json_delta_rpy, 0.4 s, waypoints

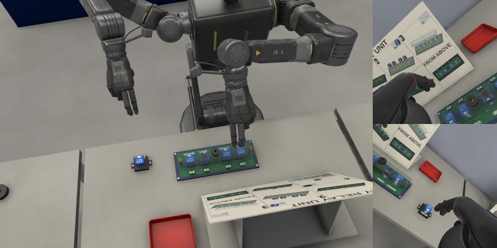R 332 -380 183, 0 0 -100, 100 0 0, 96, tips 15 -12 123, 23 106 124, 6 106 125, -10 40 66, -21 39 60. L 495 -92 169, 0 0 -100, -100 0 0, 96, tips 15 12 123, 23 -106 124, 6 -106 125, -10 -40 66, -21 -39 60. Base. Camera 940 -235 923, -54 1 -84, 14 99 -8

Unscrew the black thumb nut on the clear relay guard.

{"right": {"position": {"x": 8.8, "y": -34.2, "z": -19.0}, "rotation": {"roll": 8.0, "pitch": -2.1, "yaw": -4.3}, "thumb": {"thumb_x": -0.1, "thumb_y": 0.3, "thumb_z": 0.1}, "index": {"index_x": -0.6, "index_y": 0.1, "index_z": 0.0}, "middle": {"middle_x": -0.7, "middle_y": 0.0, "middle_z": 0.0}, "ring": {"ring_x": -0.1, "ring_y": 0.2, "ring_z": -0.1}, "little": {"little_x": 0.3, "little_y": -0.2, "little_z": 0.5}}, "left": {"position": {"x": 0.1, "y": 0.0, "z": -0.1}, "thumb": {"thumb_x": -0.1, "thumb_y": -0.3, "thumb_z": 0.1}, "index": {"index_x": -0.6, "index_y": -0.1, "index_z": 0.0}, "middle": {"middle_x": -0.4, "middle_y": 0.0, "middle_z": 0.0}, "ring": {"ring_x": 0.0, "ring_y": -0.1, "ring_z": -0.2}, "little": {"little_x": 0.1, "little_y": 0.0, "little_z": -0.1}}}
